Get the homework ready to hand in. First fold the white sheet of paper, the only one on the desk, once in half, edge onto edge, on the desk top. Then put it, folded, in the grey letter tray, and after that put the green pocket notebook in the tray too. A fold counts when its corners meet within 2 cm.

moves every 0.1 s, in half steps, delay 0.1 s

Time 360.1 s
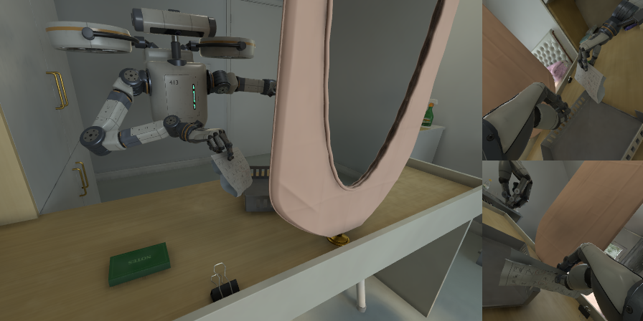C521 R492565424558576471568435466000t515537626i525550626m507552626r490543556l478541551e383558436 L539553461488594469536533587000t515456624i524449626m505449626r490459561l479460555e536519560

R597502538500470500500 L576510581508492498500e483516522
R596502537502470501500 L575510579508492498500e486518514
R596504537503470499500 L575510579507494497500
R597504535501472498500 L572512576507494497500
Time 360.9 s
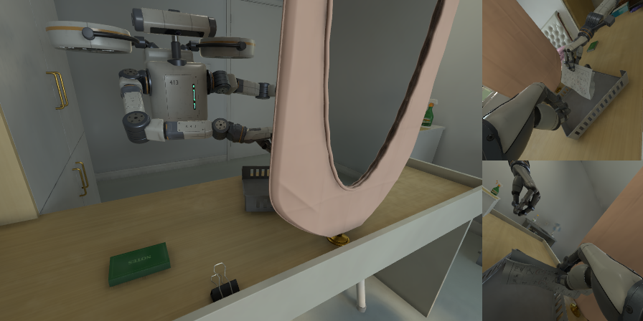C521 R538567443564577501577436502000t515537626i525550626m507552626r490543556l478541551e422542430 L568557492493597476526525593000t515456623i524449626m505449626r490459561l479460555e530524567

hold
hold
L500500500
hold
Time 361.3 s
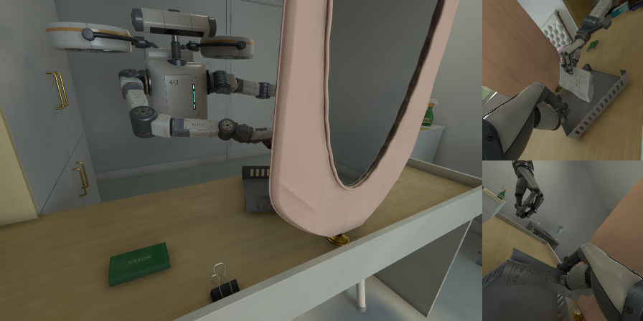C521 R541567444564577503576436504000t515537626i525550626m507552626r490543556l478541551e425540431 L568557492494597476526525593000t515456623i524449626m505449626r490459561l479460555e531524567

Lm501502499
hold
hold
hold
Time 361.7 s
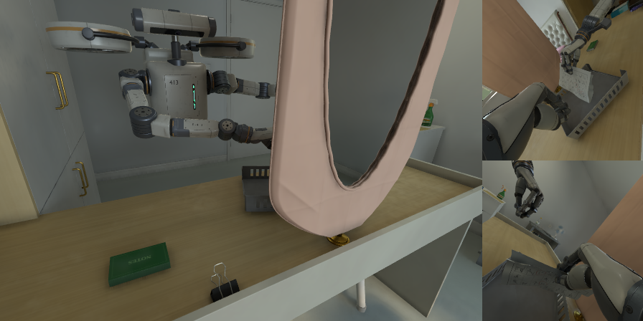C521 R540567444564577503576436504000t515537626i525550626m507552626r490543556l478541551e425540431 L568557492494597476527525593000t515457624i524449626m506449626r490459561l479460555e531524567

hold
R502514501501498498500 Lm499502499
R502530501502496497500
R502546501501494496500
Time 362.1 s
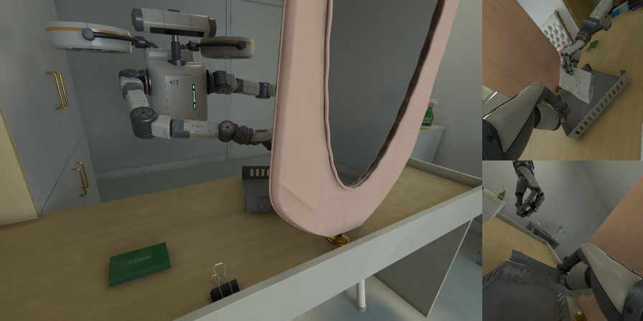C521 R541569444565576504576435505000t515537626i525550626m507552626r490543556l478541551e425540431 L568557492494597476527525593000t515457624i524449626m506449626r490459561l479460555e531524567

R501558503501492496500 L499502497500502500500t501498499
R496558502501494496500 L493510486503508499500
R491552499501496496500 L487518472504516498500
R486546500501498496500 L478528457507526497500
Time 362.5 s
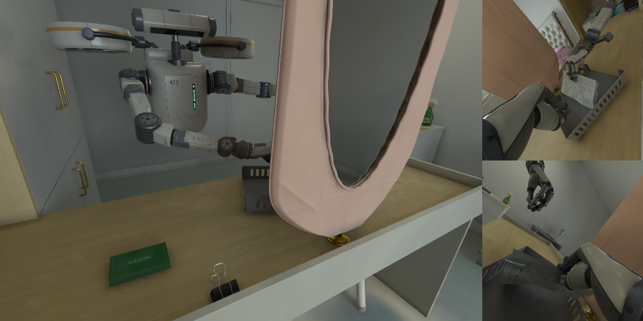C521 R541579444567574507574433507000t515537626i525550626m507552626r490543556l478541551e426546434 L568558491493597477529524593000t515457623i524449626m505449625r490459561l479460555e531523566

R481544499499500497500 L472536448511532495500
R479540498499500497500 L471540442511534495500
R479540498501500496500 L471540442509534494500
R482538498e490516508 L468540443507532493500e528476429
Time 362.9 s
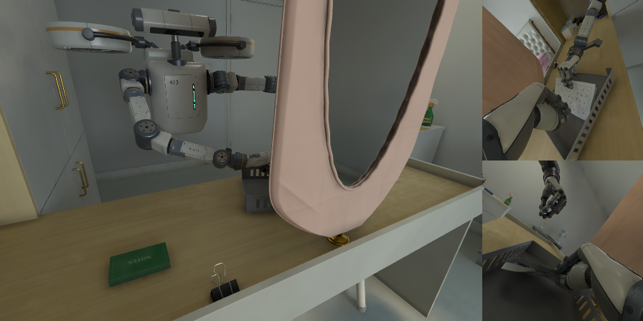C521 R536590444569572507571430508000t515537626i525550626m507552626r490543556l478541551e423552438 L561567479492599487553515583000t515457623i524450625m505449625r490459561l479460555e539515555

R484534499e489524512 L468540443507532493500
R487530498499500497500e491526518 L466544439509536494500
R488530499e494518516 L468536443507534493500
R490526501501500498500e498512511 L480522468503520495500
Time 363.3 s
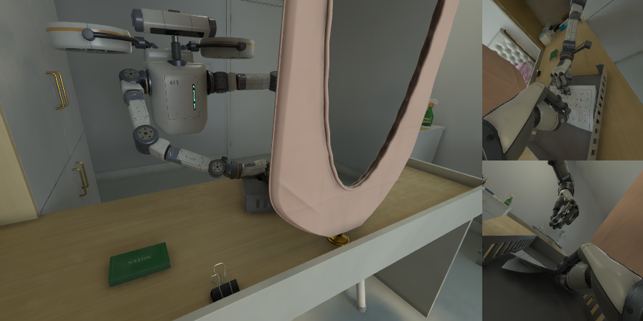C521 R533598444571570507570429508000t515537626i525550626m507552626r490543556l478541551e421557441 L555575466495600495573507568000t515457623i524450625m505449625r490459561l479460555e544510538

R492524502501500498500e498512511
R494516501e497506508 Lm501502499
Re499500502
hold
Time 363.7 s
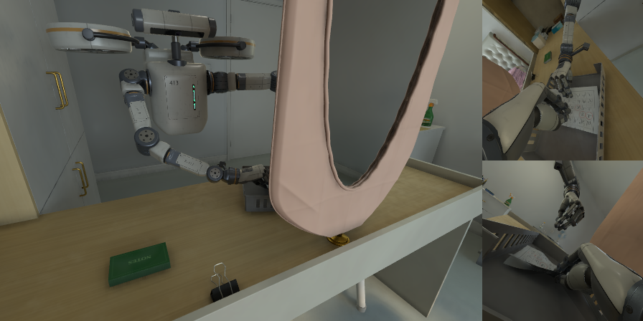C521 R531602444571570508569428507000t515537626i525550626m507552626r490543556l478541551e420560443 L553577464496600496577506564000t515457623i524450625m506449625r490459561l479460555e545510532

L500500500
Lm499502499
hold
L500510500501500498500
L500526500
L499546502
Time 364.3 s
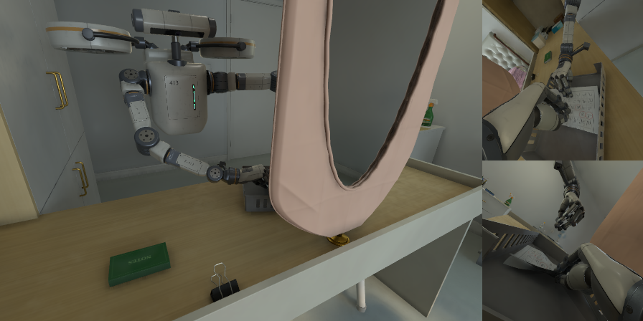C521 R531602444571570508569428508000t515537626i525550626m507552626r490543556l478541551e420559443 L553578464496600496577505564000t515457623i524450625m506449625r490459561l479460555e545510532

L497564501
L496570499
L497568501
L499556502
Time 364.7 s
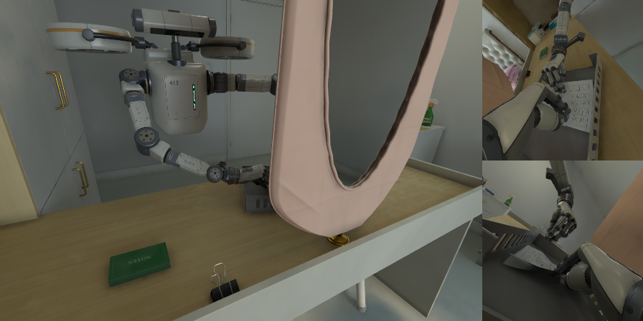C521 R531602444571570508569428508000t515537626i525550626m507552626r490543556l478541551e420559443 L553591464496600497577505564000t515457623i524450625m506449625r490459561l479460555e545514528

L499540502
L500530500
L502528501
L503526499
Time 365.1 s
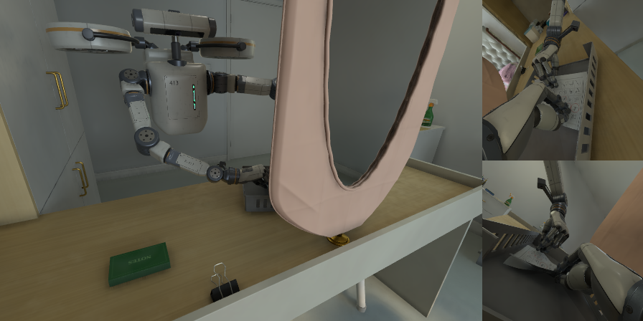C521 R531602444571570508569428508000t515537626i525550626m507552626r490543556l478541551e420559443 L552601464497600497577505564000t515457623i524450625m506449625r490459561l479460555e545519525

L503526499t501496498i499506498m500507498
L500520500t501491497i498508497m500509497r499500499l500500499
Lt502489496i498508497m500509497r499500497l500500498
hold
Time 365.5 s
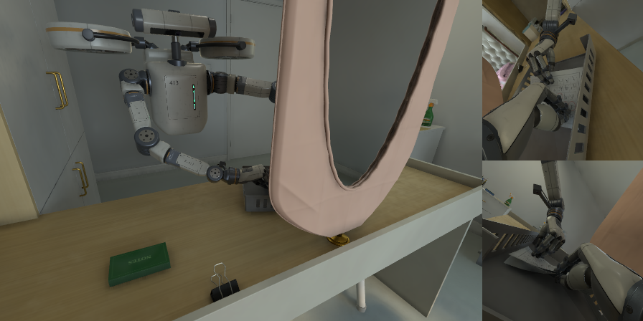C521 R531602444571570508569428508000t515537626i525550626m507552626r490543556l478541551e420559443 L553606464496600496577505564000t515458623i524452625m506451625r490459561l479460555e544522522

L502506504r500499497l500499498
Ll500499498
Lt501488497r500499498
Lr500499499l500499499
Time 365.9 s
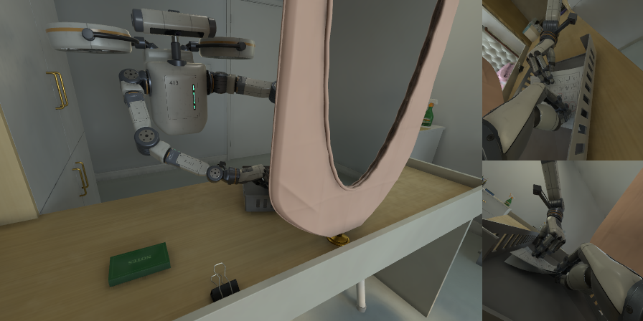C521 R531602444571570508569428508000t515537626i525550626m507552626r490543556l478541551e420559443 L553606463496600496577505564000t516458624i525452625m507452626r490458557l478459552e544522522

Lr500499499
hold
Rt501516495i497494498m499494497l500500501
R498498499t501507496i498501499m499501498r500498503l500500503
R497498498t500498498i500508500m499508499r500499505l501498507
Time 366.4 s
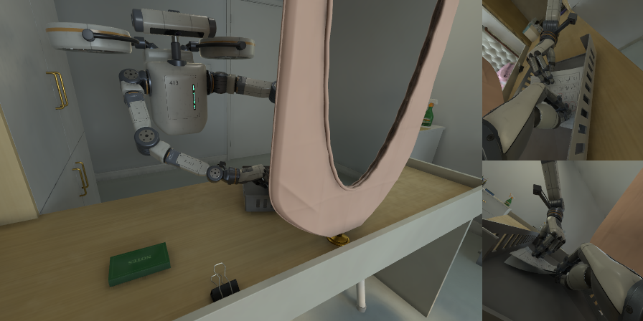C521 R531602444571570508569428508000t515537626i525550626m507552626r490543556l478541551e420559443 L553606463496600496577505564000t516457624i525452625m507452626r490457556l478458551e544522522

R492498497t501487499i500518501m500518500r500498506l500498504
R482496498t501493500i500512498m500508500l500499502
R476496501t500484500i499518499m500514500r500500502l500500502
R467492500499500502500m500510500r500500502
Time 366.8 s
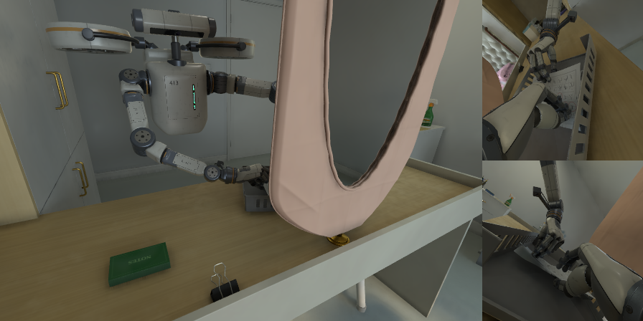C521 R529601444571570508569428508020t515529625i524564626m506566626r490540562l478539556e418560442 L553606463496600496577505564000t516457624i525452625m507452626r490457556l478458551e544522522

R457486500r500500502
R448482499499500504500m500503500r500500502l501500502
R448482499501500506500r500500502
R461484498
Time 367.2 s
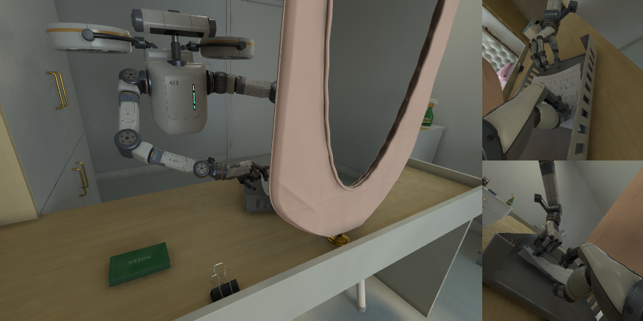C521 R520598444570571507571430508041t515519624i523575625m506575626r490541565l478540559e407560438 L553606463496600496577505564000t516457624i525452625m507452626r490457556l478458551e544522522

R482492498
hold
hold
R502502501499500502500
hold
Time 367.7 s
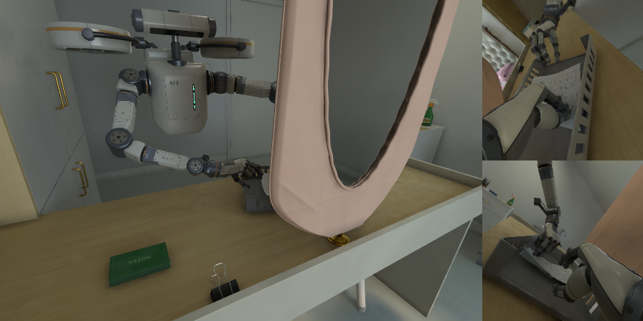C521 R515596443569572507572431508042t515519624i523575625m506575625r490541566l479539560e401559436 L553606463497600496577505564000t516457624i525452625m507452626r490457556l478458551e544522522

hold
R504498505499500509500t500497500i500502500m500503500
R508494513498502518500
R513492523500504526500
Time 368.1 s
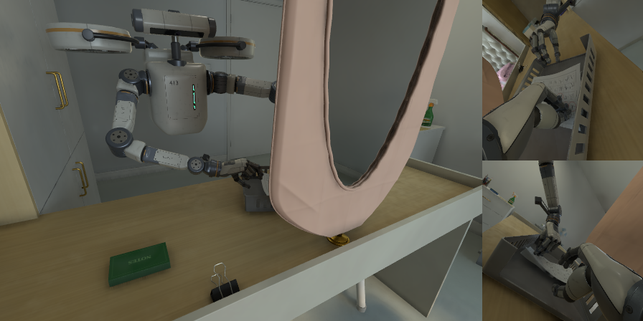C521 R515596444568573507573432508042t515518624i523575625m506575625r490541566l479539560e401558435 L553606463497600496577505564000t516457624i525452625m507452626r490457556l478458551e544522522

R516490527500504533500
R516490530497504537500
R515492529496504536500
R516490530497504537500
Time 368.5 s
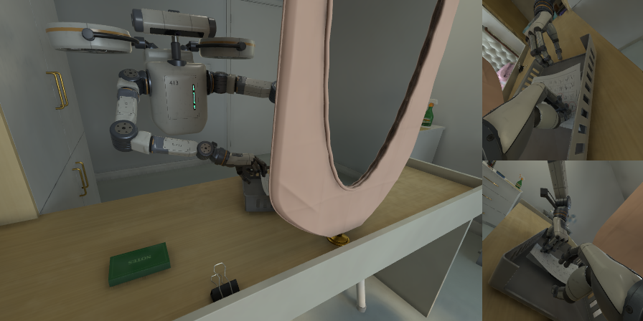C521 R517594449548588504587452506047t515516624i523577625m506578625r490541566l479539560e409550430 L553606463497600496577505564000t516457624i525452625m507452626r490457556l478458551e544522522

R516492527497506537500
R517492525498506535500
R518492527498504535500
R518498527498504535500e566472527
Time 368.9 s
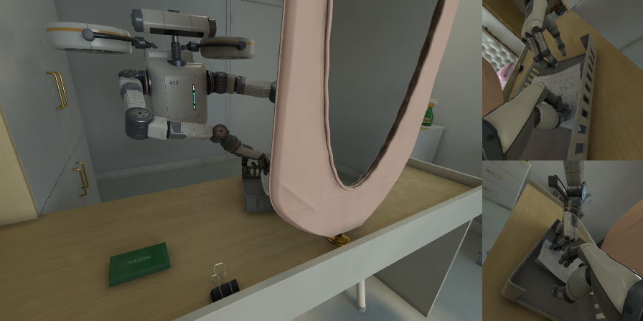C521 R520593456523597501597477503047t515516624i523577625m506578625r490541566l479539560e423539429 L553606464497600496577505564000t516457624i525452625m507452626r490457556l478458551e544522522

R515504524500504533500e557498538
R510516521500502526500e541514536
R506528513501502517500e525522531
R504532508499500512500e517520525
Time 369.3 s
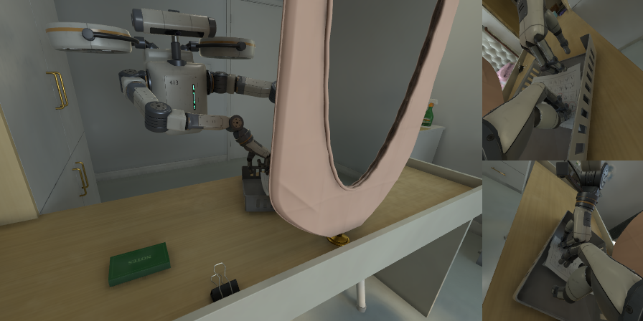C521 R522593461501600500600499501047t515516624i523577625m506578625r490541566l479539560e435537436 L553606464497600496577505564000t516457624i525452625m507452626r490457556l478458551e544522522

R504534505499500509500
R502536504499500509500e511520524
R502532504500500507500e509524525
R502520504e506516516
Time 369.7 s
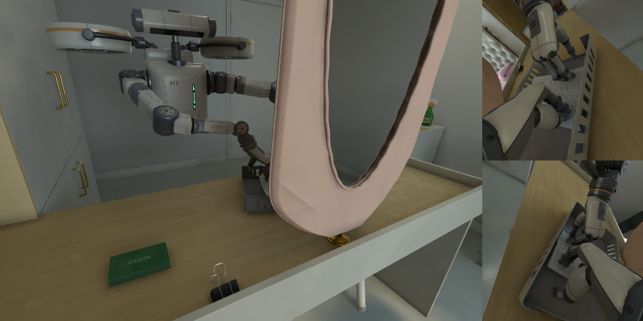C521 R522602463490600500600510501047t515516624i523577625m506578625r490541566l479539560e439541442 L553606464497600496577505564000t516457624i525452625m507452626r490457556l478458551e544522522

Re501508506
R500500500500500500500
R500500500
hold
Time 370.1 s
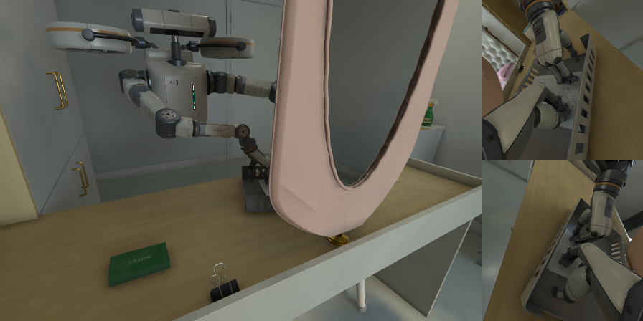C521 R522604463488599500599512501047t515516624i523577625m506578625r490541566l479539560e439543444 L553606464497600496577505564000t516457624i525452625m507452626r490457556l478458551e544522522

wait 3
R500488500t500498500i500503500m500503500
R498472499m500504500
R497458498m500503500
R491446496t500494500i500505500m500505500
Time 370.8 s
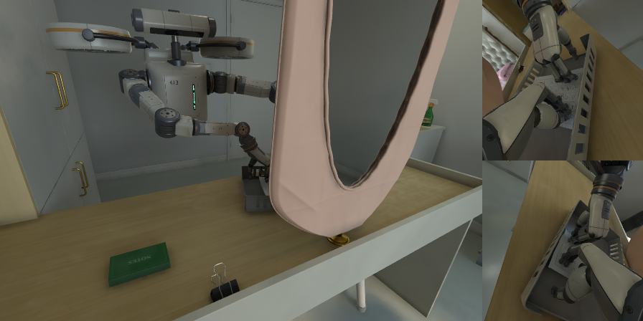C521 R522601463488599500599512500050t515514624i523579625m506580625r490541566l479539560e439542443 L553606464497600496577505564000t516457624i525452625m507452626r490457556l478458551e544522522

R473436482501504496500t500483500i500517500m500516500
R457428467501510491500t501475499i500522500m500524500
R443428455499512490500e434474440
R437432446499514490500i500509498
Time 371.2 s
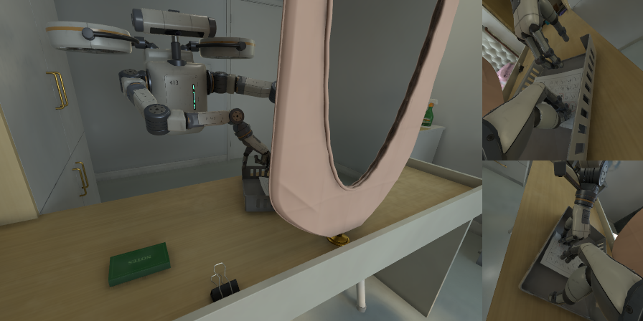C521 R516587459493600501600508497083t515498625i523597626m506596626r490541566l479539560e433538434 L553606464496600496577505564000t516457624i525452625m507452626r490457556l478458551e544522522

R434448433499520490500t500497499
R434468423500526493500m500501500
R435486414499530497500
R439500411500532500500
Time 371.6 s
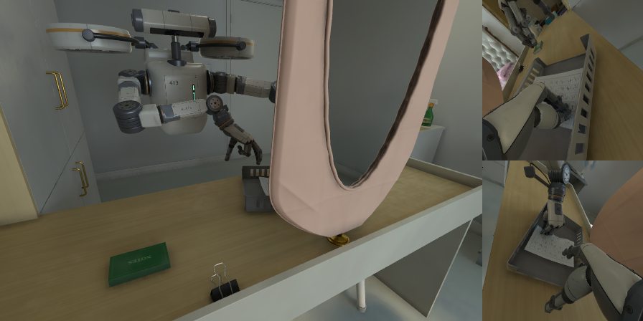C521 R502575445501600500598499482096t515488623i524605624m506606625r490541566l479539560e415535424 L553606464496600496577505564000t516457624i525452625m507452626r490457556l478458551e544522522

R439506407500534500500
R441506408500534500500e435494490
R442506411500532500500e440490494
R441506408500534500500
